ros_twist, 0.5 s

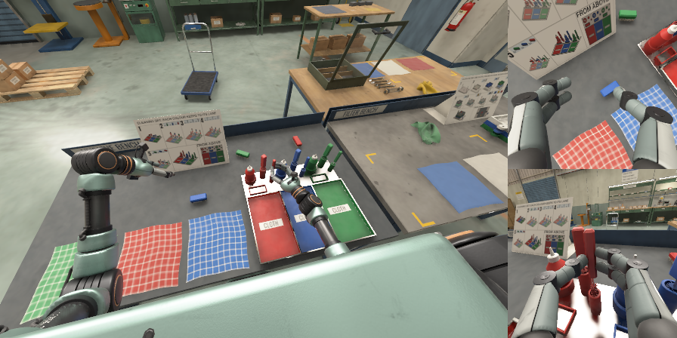R 571 -213 144, 94 34 -6, 34 -94 -2, 9, tips 0 -15 146, 12 11 147, -12 12 146. L 575 254 249, 43 -30 -85, -58 -82 0, 61, tips 0 40 145, 12 -38 146, -12 -39 146. Base. Head -12 54. Camera 125 -15 791, 57 -12 -81, -21 -98 0

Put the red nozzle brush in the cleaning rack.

right_twist: {linear: {x: 0.000, y: 0.000, z: -0.024}, angular: {x: 0.00, y: 0.00, z: 0.00}}
right_gripper: {position: 0.000}
right_thumb: {thumb_x: 0.000, thumb_y: 0.000, thumb_z: 0.000}
right_index: {index_x: 0.000, index_y: 0.000, index_z: 0.000}
right_middle: {middle_x: 0.000, middle_y: 0.000, middle_z: 0.000}
left_twist: {linear: {x: 0.000, y: 0.000, z: 0.000}, angular: {x: 0.00, y: 0.00, z: 0.00}}
left_gripper: {position: 0.062}
left_thumb: {thumb_x: 0.000, thumb_y: 0.000, thumb_z: 0.000}
left_index: {index_x: 0.000, index_y: 0.000, index_z: 0.000}
left_middle: {middle_x: 0.000, middle_y: 0.000, middle_z: 0.000}
cmd_vel: {linear: {x: 0.000, y: 0.000}, angular: {z: 0.000}}
head: {pan: 0.00, tilt: 0.00}
